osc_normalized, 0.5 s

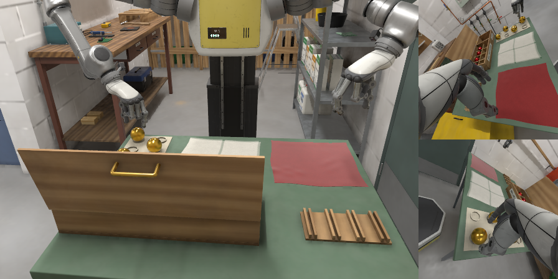R 364 -311 78, 0 1 -100, 45 89 1, 40, tips 12 12 134, 16 89 135, 7 47 80, -11 43 71. L 503 345 201, 0 0 -100, -46 89 0, 68, tips 12 -9 134, 26 -93 136, 7 -93 135, -11 -44 71. Base. Camera 1345 71 539, -88 -12 -47, -11 99 -3

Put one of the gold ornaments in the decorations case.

[-0.004, 0.002, -0.017, 0.000, 0.000, 0.000, 0.23, 0.000, 0.000, 0.000, 0.000, 0.000, 0.000, 0.000, 0.000, 0.000, 0.000, 0.000, 0.000, 0.000, 0.002, -0.001, 0.000, 0.000, 0.000, -0.32, 0.000, 0.000, 0.000, 0.000, 0.000, 0.000, 0.000, 0.000, 0.000, 0.000, 0.000, 0.000, 0.000, 0.000, 0.000]
